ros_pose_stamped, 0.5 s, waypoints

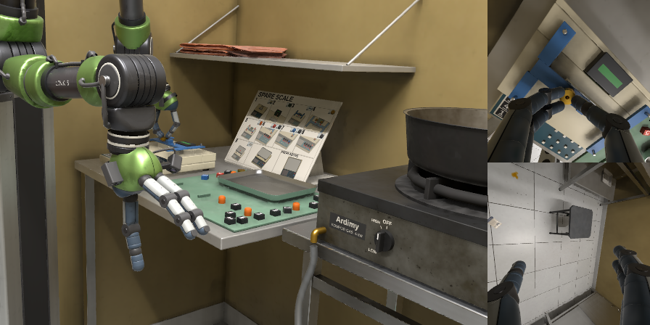R 335 -398 148, 48 -34 -81, 66 -47 59, 126, tips 0 -75 146, 12 74 147, -12 74 147. L 62 726 110, -1 1 -100, 99 -14 -1, 9, tips 0 12 144, 12 -14 146, -12 -13 146. Base. Camera 498 -1076 423, -8 97 -21, 99 9 5
right_pose: {position: {x: 0.3351, y: -0.3978, z: 0.1479}, orientation: {x: 0.845, y: 0.438, z: 0.142, w: 0.273}}
right_gripper: {position: 0.1261}
right_thumb: {thumb_x: 0.0000, thumb_y: -0.0749, thumb_z: 0.1456}
right_index: {index_x: 0.0115, index_y: 0.0737, index_z: 0.1467}
right_middle: {middle_x: -0.0115, middle_y: 0.0737, middle_z: 0.1467}
left_pose: {position: {x: 0.0623, y: 0.7256, z: 0.1098}, orientation: {x: -0.755, y: -0.656, z: 0.001, w: 0.009}}
left_gripper: {position: 0.0087}
left_thumb: {thumb_x: 0.0000, thumb_y: 0.0123, thumb_z: 0.1443}
left_index: {index_x: 0.0115, index_y: -0.0143, index_z: 0.1459}
left_middle: {middle_x: -0.0115, middle_y: -0.0126, middle_z: 0.1457}
base: {forward: 0.0000, left: 0.0000, turn_left: 0.000}

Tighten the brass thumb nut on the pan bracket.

right_pose: {position: {x: 0.3350, y: -0.3965, z: 0.1486}, orientation: {x: 0.845, y: 0.438, z: 0.142, w: 0.273}}
right_thumb: {thumb_x: 0.0000, thumb_y: -0.0748, thumb_z: 0.1456}
right_index: {index_x: 0.0115, index_y: 0.0736, index_z: 0.1468}
right_middle: {middle_x: -0.0115, middle_y: 0.0736, middle_z: 0.1468}
left_pose: {position: {x: 0.0634, y: 0.7261, z: 0.1150}, orientation: {x: -0.932, y: -0.362, z: -0.003, w: -0.001}}
left_gripper: {position: 0.0135}
left_thumb: {thumb_x: 0.0000, thumb_y: 0.0169, thumb_z: 0.1452}
left_index: {index_x: 0.0115, index_y: -0.0164, index_z: 0.1461}
left_middle: {middle_x: -0.0115, middle_y: -0.0166, middle_z: 0.1459}
base: {forward: 0.0000, left: -0.0001, turn_left: 0.000}
